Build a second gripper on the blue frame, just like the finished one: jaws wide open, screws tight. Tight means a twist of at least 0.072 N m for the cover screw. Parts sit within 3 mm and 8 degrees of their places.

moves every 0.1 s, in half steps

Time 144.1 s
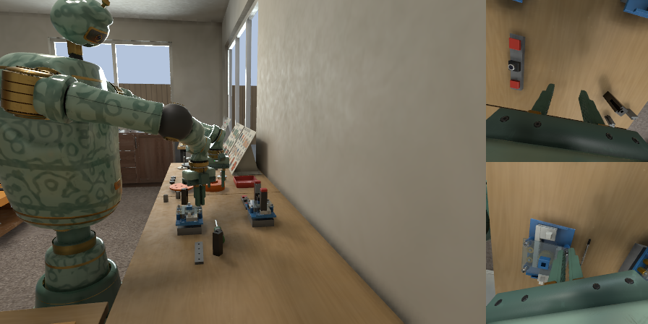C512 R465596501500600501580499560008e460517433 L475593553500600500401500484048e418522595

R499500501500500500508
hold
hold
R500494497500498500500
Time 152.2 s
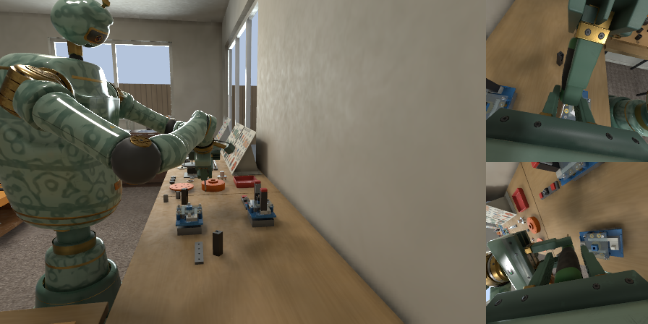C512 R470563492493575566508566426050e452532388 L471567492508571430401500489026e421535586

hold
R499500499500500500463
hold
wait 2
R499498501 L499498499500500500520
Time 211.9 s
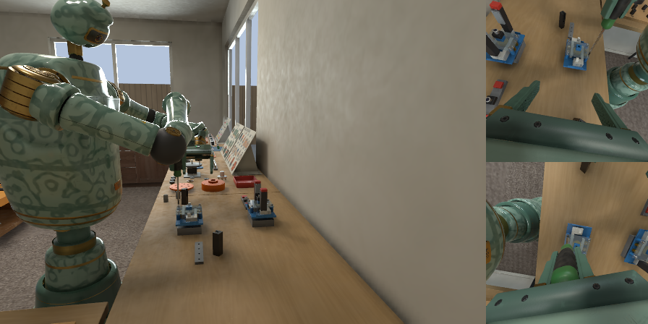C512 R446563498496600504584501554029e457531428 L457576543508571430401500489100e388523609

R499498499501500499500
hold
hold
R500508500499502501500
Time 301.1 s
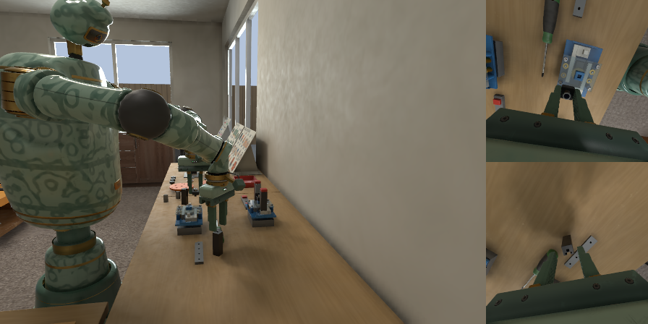C512 R486593447500600500451500413040e458510386 L460584497500600500401500485023e441521568

L463524452500500500500
L481530476
L493522493
hold
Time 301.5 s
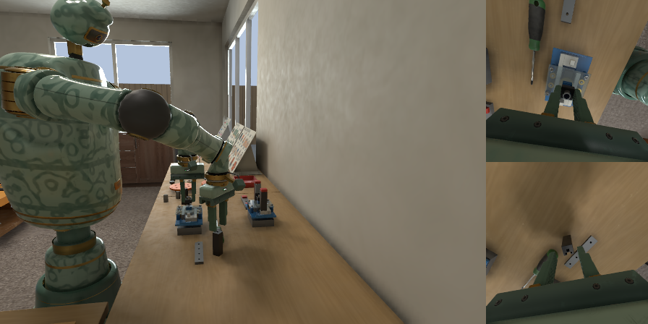C512 R486593447500600500451500413040e458510386 L457589493500600500401500485023e442524563

hold
L500498500
L500500500
L500504500500502497500
L499508501500502492500
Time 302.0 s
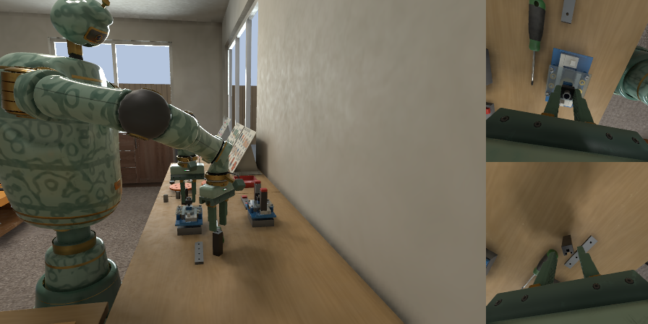C512 R486593447500600500451500413040e458510386 L457590493502600500401502486023e442525563

L500508503
L500508503
hold
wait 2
L500504500
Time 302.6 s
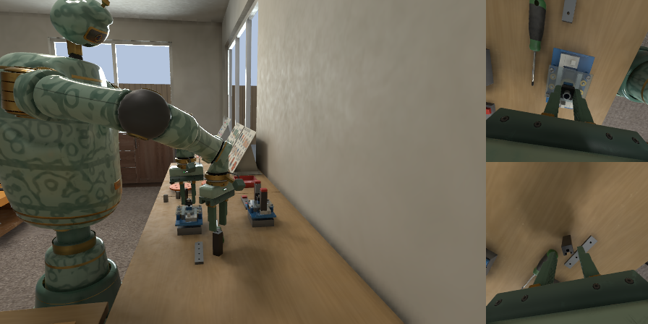C512 R486593447500600500451500413040e458510386 L457591493504600500401504486023e441526563

L500508500
L500510500
L500512500
L499512501
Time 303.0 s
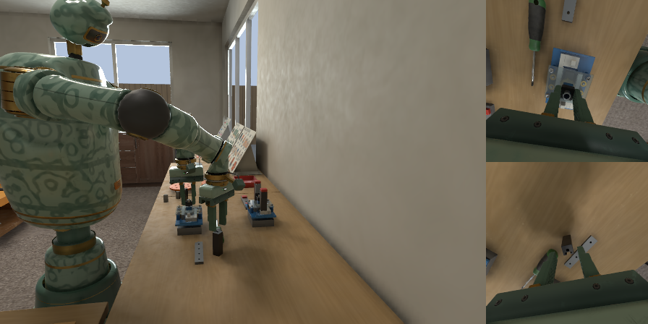C512 R486593447500600500451500413040e458510386 L457592493504600500401504486023e441526563

L499512501
L499506501
L499500501
L499498501
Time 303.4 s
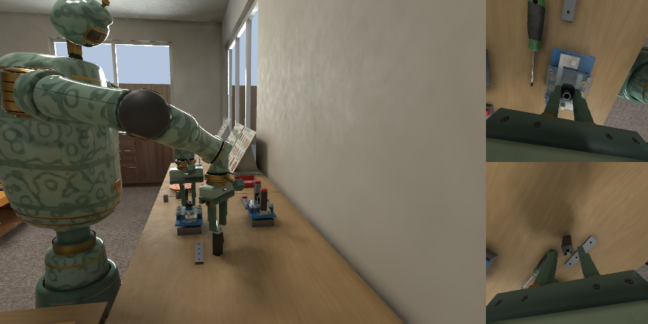C512 R486593447500600500451500413040e458510386 L457593493504600499401504486023e441527563

L499496501
hold
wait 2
L499500501500500500515
L499500501500500500511
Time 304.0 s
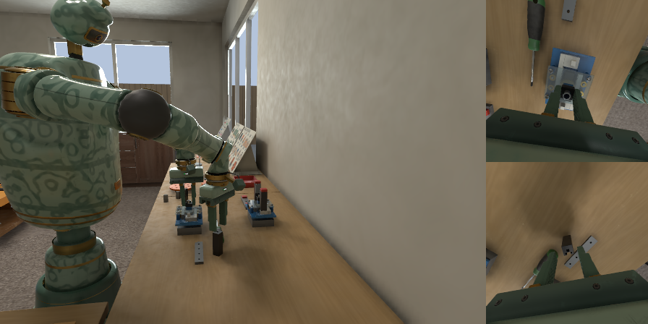C512 R486593447500600500451500413040e458510386 L457593493504600500401504486023e441527563

hold
hold
L500494500
L500470500500498500500
L499444507500490500500
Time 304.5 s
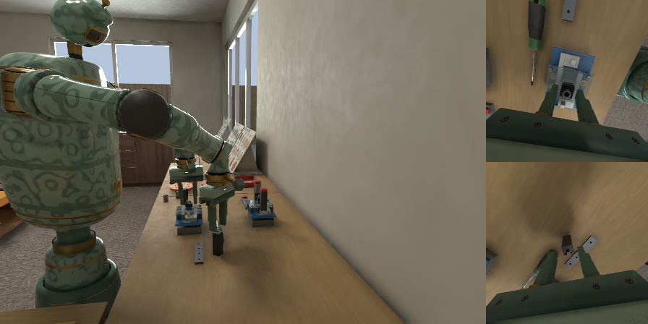C512 R486593447500600500451500413040e458510386 L457590493504600500401504486034e441525564

L490440535500474500500
L479452567500460500505
L474472589500454503500
L474488601500452503500
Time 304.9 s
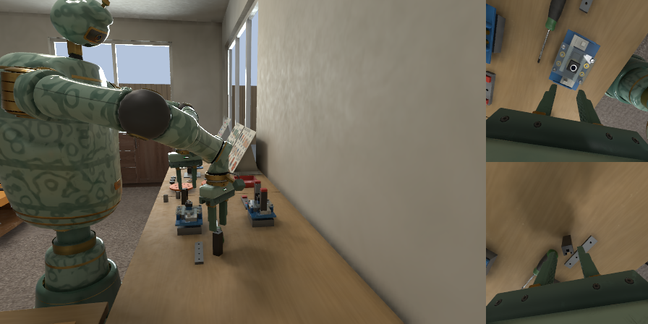C512 R486593447500600500451500413040e458510386 L453580505504600500408504461039e438516576

L474500606500450503500e434492595
L474504609500450503500
L474504609500450503500
L474502606500452503504
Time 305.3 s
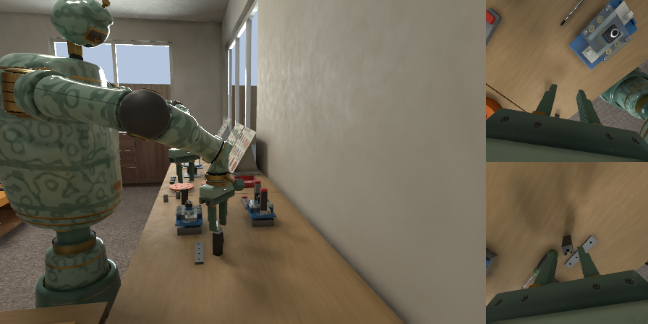C512 R486593447500600500451500413040e458510386 L448580528503600500428502431039e422514595

L474508603500452503500
L474516601500452503500
L475530588500454503497
L481542571499458501500
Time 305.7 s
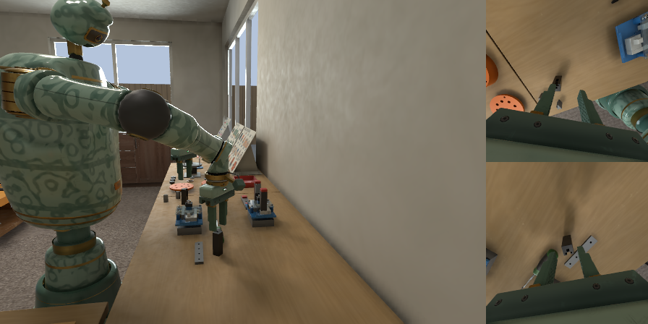C512 R486593447500600500451500413040e458510386 L442584549501600500456500410040e403512607

L488548544500466500500
L493544521500476500500
L497528509501488501500
L499510501500496500500
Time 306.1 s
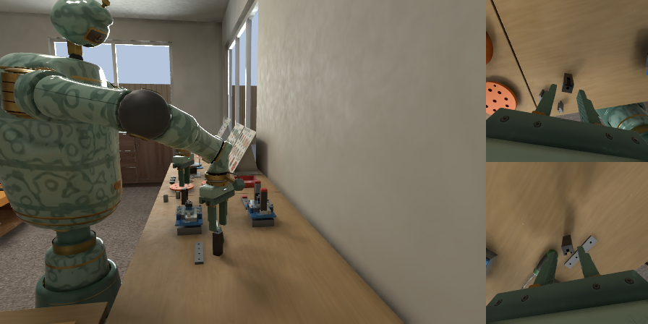C512 R486593447500600500451500413040e458510386 L440593555500600500474500404040e398514608

hold
hold
L500514497500498500500
L499532496
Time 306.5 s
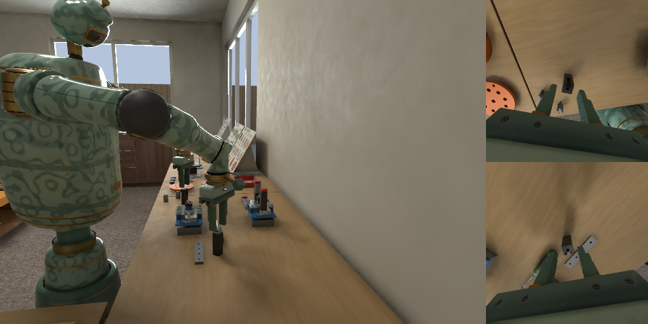C512 R486593447500600500451500413040e458510386 L440594555500600500475500403040e398515608

L496542499
L497540503501500499500
L499526501
L499512499500500500470
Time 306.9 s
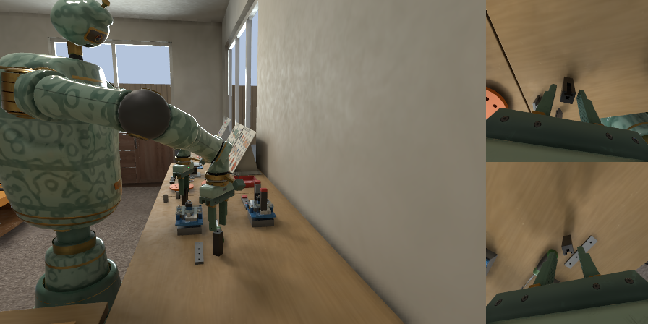C512 R486593447500600500451500413040e458510386 L440602555500600500475500403040e399518607

hold
L500500500
hold
L500494500500502500500
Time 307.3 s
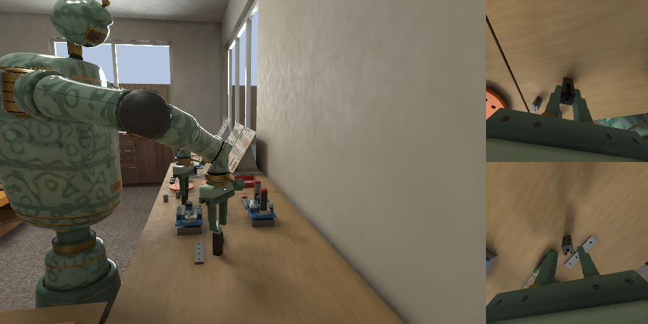C512 R486593447500600500451500413040e458510386 L440602555500600500475500403022e399519607

L499474499500508500500
L500452494500518500500
L506432483500530500500
L510420467500540500500
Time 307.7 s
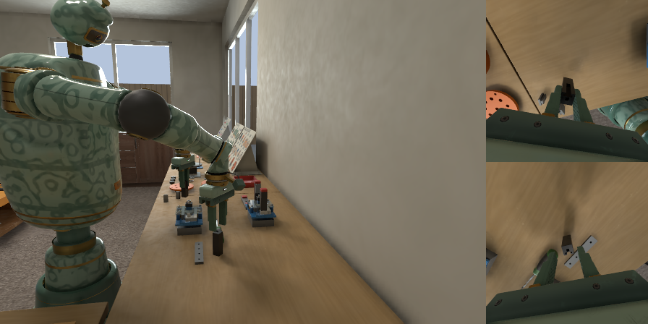C512 R486593447500600500451500413040e458510386 L441591552501600500459500409022e399515608

L515424448500546500500
L519438432501548501500
L521454419501550501500
L522466412500550500500
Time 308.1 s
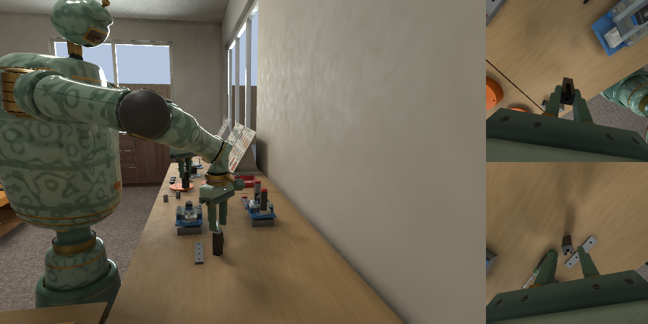C512 R486593447500600500451500413040e458510386 L445579538500600500429500429022e411512603

L522478409500548500500
L522486409500548500500
L523492405499548499500
L523498402497546500500
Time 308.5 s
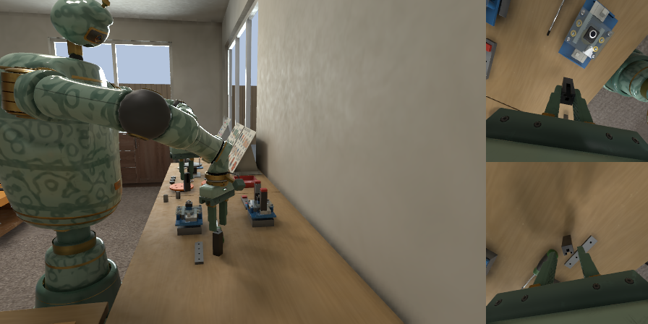C512 R486593447500600500451500413040e458510386 L451576518500600500409500458022e429513589

L521504411499542501500
L517512429499536499500
L511522458499526499500
L504528482499516499500
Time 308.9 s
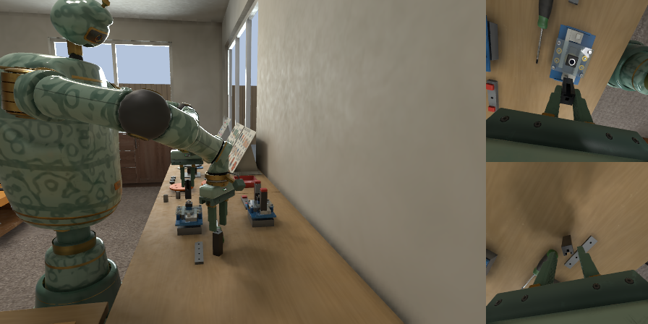C512 R486593447500600500451500413040e458510386 L454580505499600500402499481022e438517575

L501520496499508499500
hold
hold
hold
L501504501
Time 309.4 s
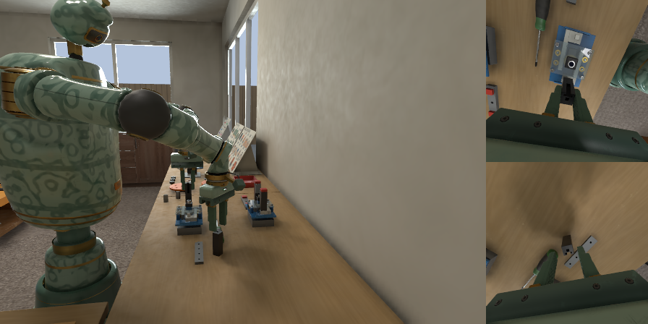C512 R486593447500600500451500413040e458510386 L454582504500600500401500483022e438519575

L504510504500502500500
L504514504
L501512501
L500506500
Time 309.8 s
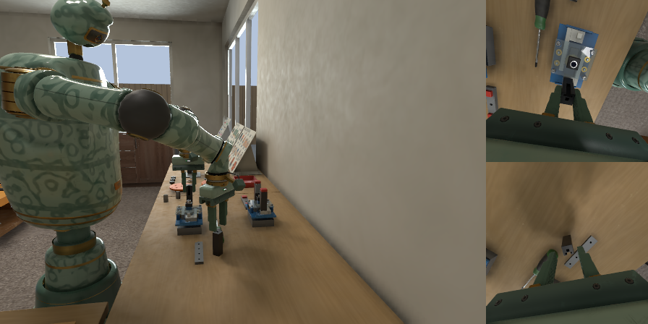C512 R486593447500600500451500413040e458510386 L455584505500600500401500484022e437521575

hold
hold
L497500509
L496500513
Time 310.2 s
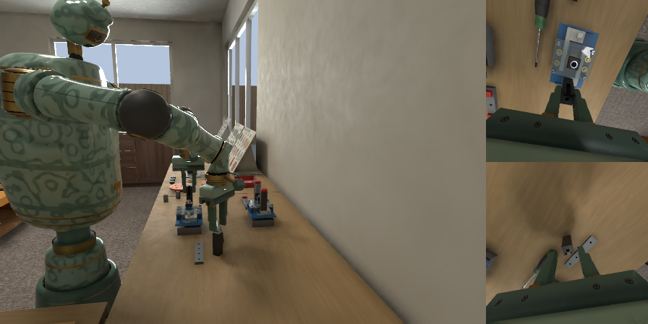C512 R486593447500600500451500413040e458510386 L455585506500600500401500484022e437521575

L497506509
L499512501
L499512499
L500508500
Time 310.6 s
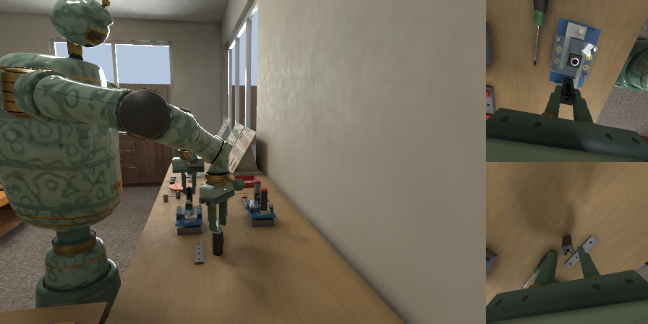C512 R486593447500600500451500413040e458510386 L455587507500600500401500484022e436522576

hold
hold
hold
L500502500500500500515
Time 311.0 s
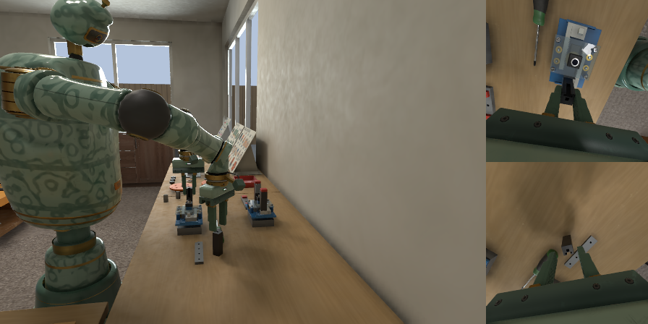C512 R486593447500600500451500413040e458510386 L455587507500600500401500484027e436522576

L500502500500500500510
hold
hold
L499480501
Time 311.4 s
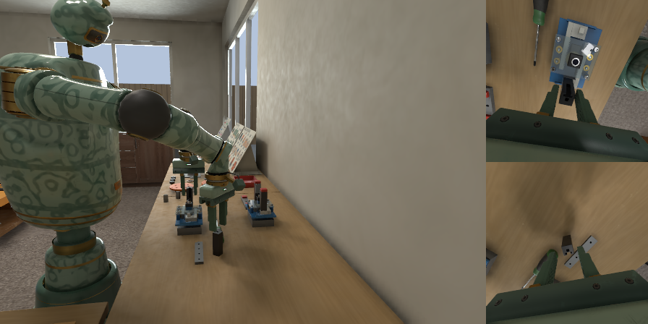C512 R486593447500600500451500413040e458510386 L455587507500600500401500484032e436523576

L497448503
L485436527500496500500
L462452561500492500500
L438474591500490500503
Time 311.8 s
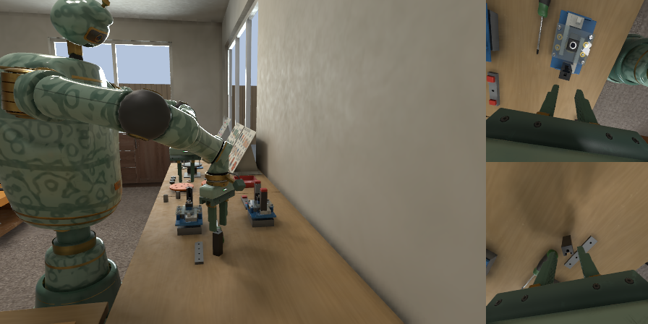C512 R486593447500600500451500413040e458510386 L450576515501600499402500481032e433515583

L423492607501490501500
L423506612501490501500
L434516615501490501500
L444530616501490501503
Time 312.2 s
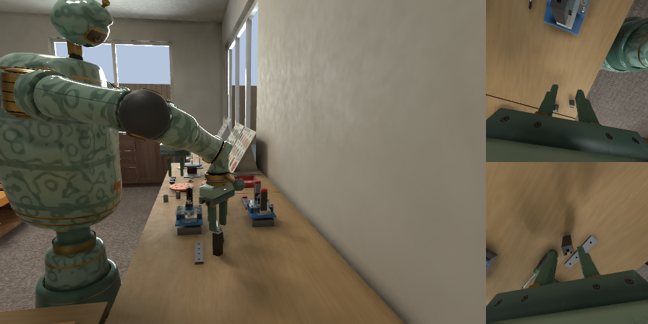C512 R486593447500600500451500413040e458510386 L435578539501600499404501473038e410513603

L446548615501490501500
L437566598501490501500
L424582568501490501500
L435582540500492500500
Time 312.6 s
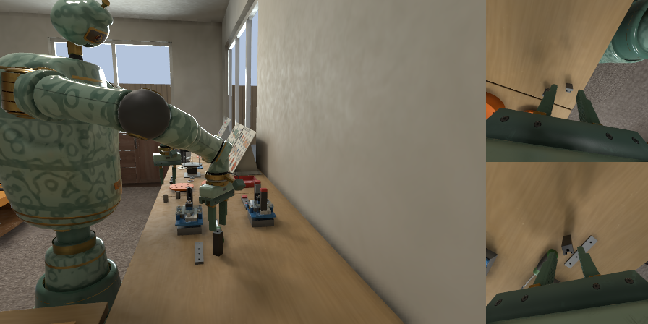C512 R486593447500600500451500413040e458510386 L423591556500600500405500467038e385512612

L465568519500494500500
L490544507
R500500500 L499518501500498500500
hold
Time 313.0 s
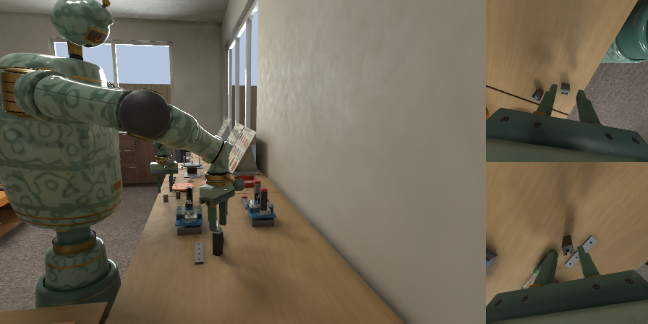C512 R486593447500600500451500413040e458510386 L418601558500600499407500464038e382514612

L499498499
hold
L501506499
L504520499501500499500
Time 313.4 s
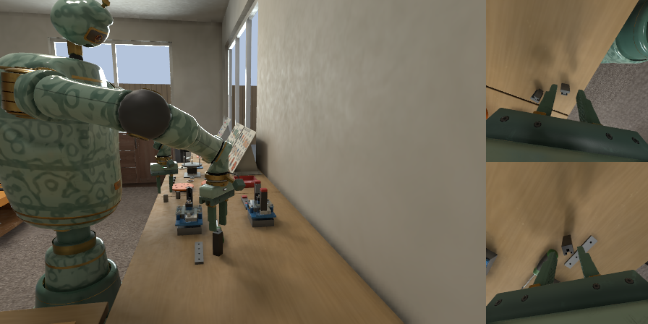C512 R486593447500600500451500413040e458510386 L419602558500600499407500464038e382514612

L504530499
L501532499
L500526500
L500516500
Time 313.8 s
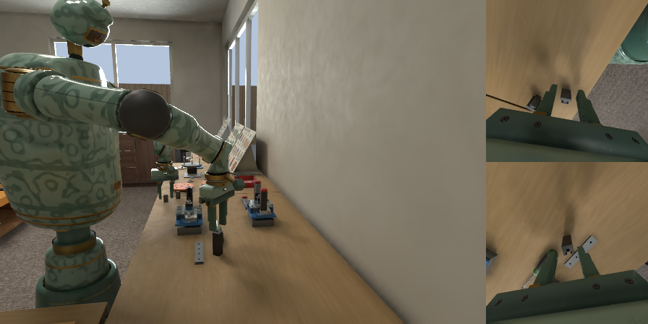C512 R486593447500600500451500413040e458510386 L419609558500600500407500464038e385518611

L500508500500500500471
hold
hold
hold
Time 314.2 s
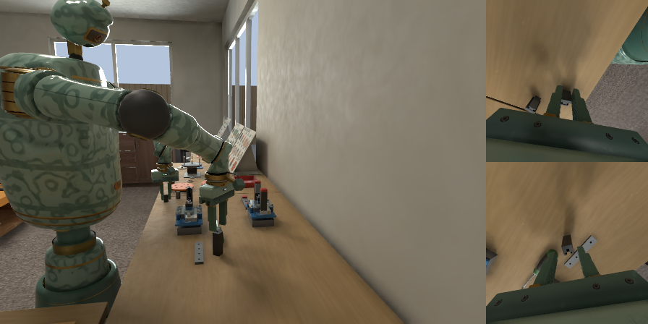C512 R486593447500600500451500413040e458510386 L419609558500600500407500464019e385518611

L499482499500502500500
L503452497
L514420494500504500500
L531396488500506500500
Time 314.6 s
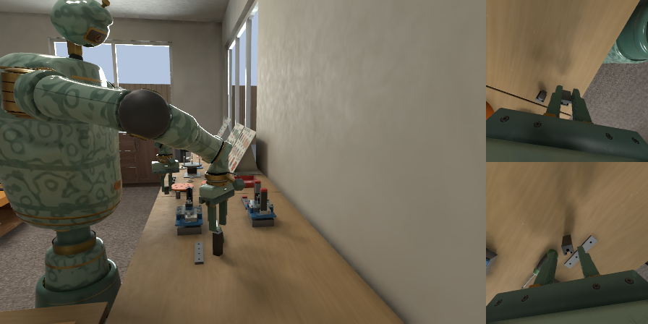C512 R486593447500600500451500413040e458510386 L421597557501600500406501467019e384514612

L549388470501508501500
L560398444501508501500e579486485
L557416419501510501500
L545430401500510500500
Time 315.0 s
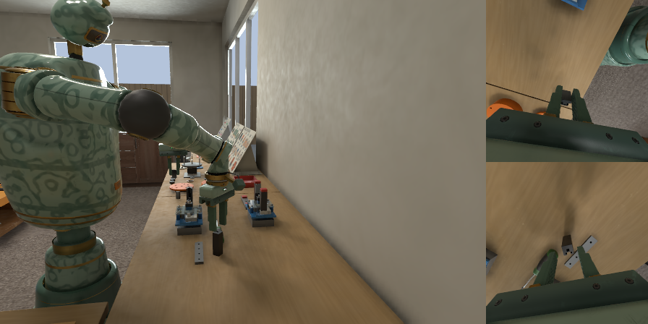C512 R486593447500600500451500413040e458510386 L433577544500600501404501473019e398511609

L537446391499510501500
L543460391499508501500
L553472389500508500500
L560484385499508499500
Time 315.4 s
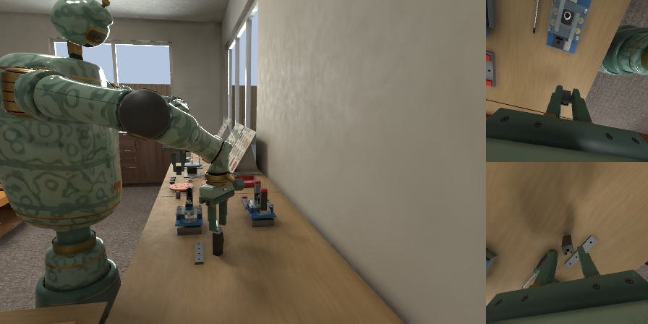C512 R486593447500600500451500413040e458510386 L444569521500600501402500479019e425509593

L563496388499508499500
L559506401497508500500
L546518428499506499500
L527532459499504499500
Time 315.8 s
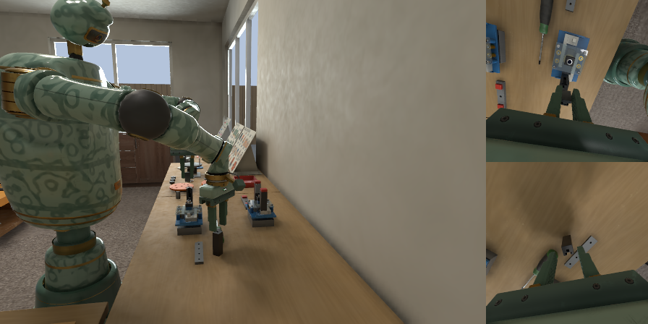C512 R486593447500600500451500413040e458510386 L455572502499600501401500484019e440510574

L513532482
L504518496
L500506500499500499500
L499500501
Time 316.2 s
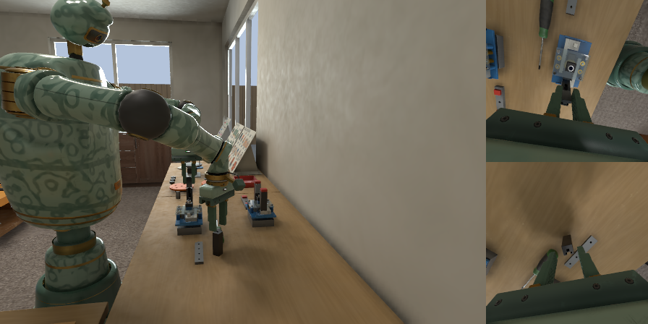C512 R486593447500600500451500413040e458510386 L456575501500600500401500484019e441514571

hold
L500500500
L500504497
L499508496
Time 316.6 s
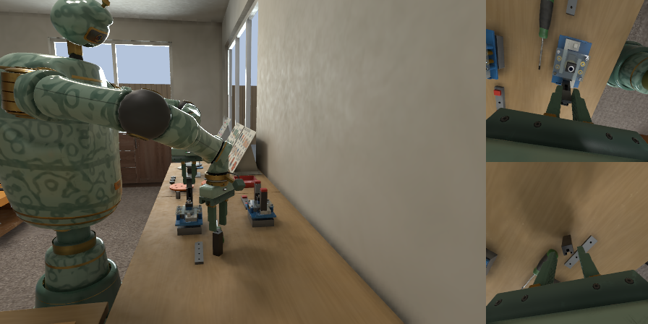C512 R486593447500600500451500413040e458510386 L456576501500600500401500484019e441514571

L499510499
L500510500499500499500
hold
hold
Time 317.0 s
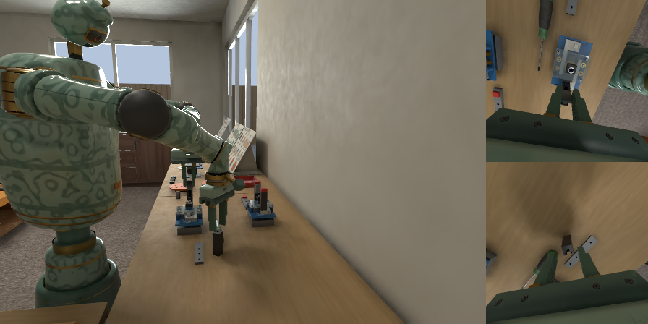C512 R486593447500600500451500413040e458510386 L456577501501600499401500484019e441516571

hold
L499508499
L499518499
L497522500
L499522501
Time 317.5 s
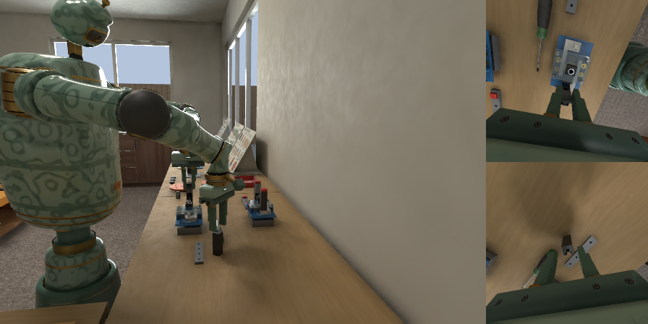C512 R486593447500600500451500413040e458510386 L456580500501600499401500484019e440518571

L497522500
L499520499
L499516499
hold
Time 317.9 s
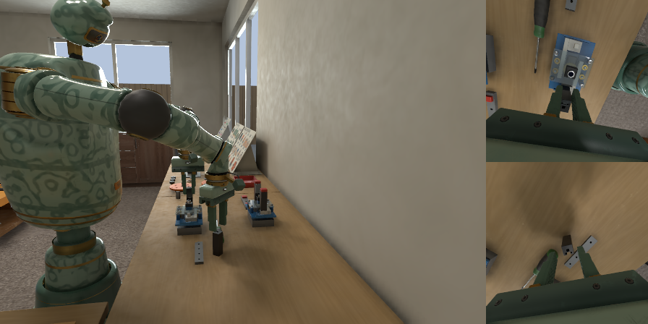C512 R486593447500600500451500413040e458510386 L456585500500600499401500484019e440521571

L499502501
hold
hold
hold
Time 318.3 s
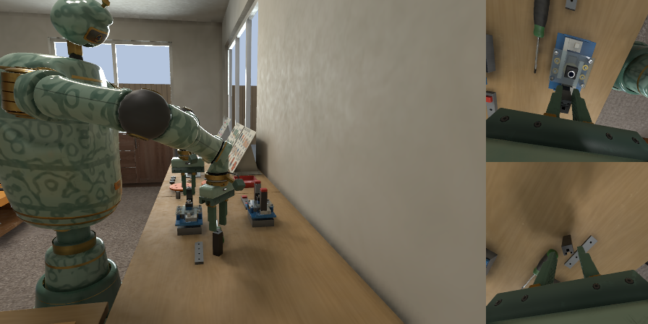C512 R486593447500600500451500413040e458510386 L456585501501600499401500484019e439521571

R497516500
R497532500
R496540499
R496538499
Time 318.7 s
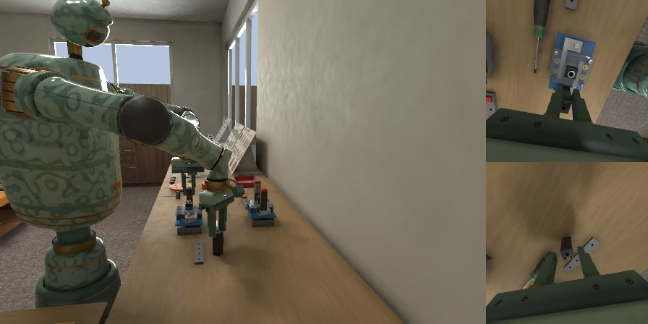C512 R485599447500600500451500413040e458514387 L456585501501600499401500484019e439521571

R499526499
R499512499500500500470 L500500500500500500515
L500500500500500500511
hold
